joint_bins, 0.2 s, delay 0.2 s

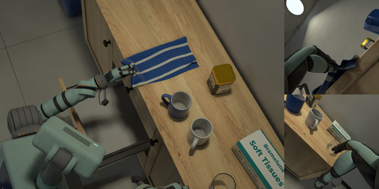R joints 125 83 -68 137 -128 108 -131, 469 -162 951, 0 0 -100, 100 0 0, 81, tips 13 -10 103, 18 89 104, 3 90 105. L joints 11 23 16 121 24 0 0, 572 349 826, 97 0 -23, -23 5 -97, 0, tips 10 -35 105, 19 -41 105, 2 -42 106. Torso joints 78. Camera 208 -305 2200, 23 36 -90, 91 -40 8

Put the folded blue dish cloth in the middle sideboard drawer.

128 128 128 128 128 128 128 255 128 128 128 128 128 128 128 128 128 148 154 141 146 165 31 181 0 128 128 128 128 128 128 128 128 128 128
